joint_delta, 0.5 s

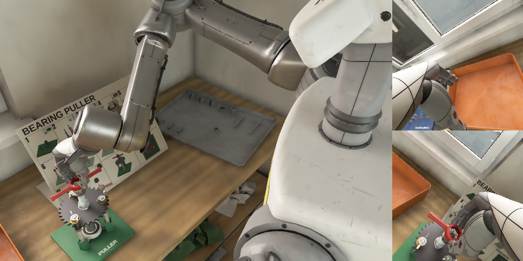R joints 101 35 -106 121 55 -76 130, 593 12 232, 0 2 -100, 98 -22 0, 30, tips 14 25 134, 26 71 136, 7 71 135, -11 47 61. L joints 34 62 -12 127 53 -100 51, 596 375 342, 0 0 -100, -99 -11 0, 104, tips 9 10 133, 25 -112 135, 6 -113 135, -11 -113 131. Torso joints 785. Base. Camera 88 408 854, 33 -70 -63, -91 -42 0

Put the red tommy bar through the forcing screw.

R481507493501463521490485t498511498i499492498m500497498r500499500 L499500501500500500500500 B500500500
